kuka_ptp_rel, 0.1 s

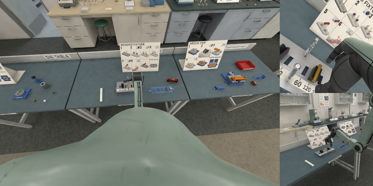R joints -8 12 105 1 -80 -1, 640 105 87, 1 0 -100, 99 17 1, 46, tips 19 12 148, 19 100 150, 8 53 81, -13 50 71. Torso joints 631. Camera 96 7 834, 49 5 -87, 10 -100 0

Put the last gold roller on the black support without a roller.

PTP_REL {A1 2.57, A2 -0.10, A3 0.54, A4 1.24, A5 -0.42, A6 -2.47}
GRIP(47.9)
SET_middle({middle_x 0.0, middle_y -0.6, middle_z 3.2})
SET_ring({ring_x 0.0, ring_y -1.2, ring_z 2.7})
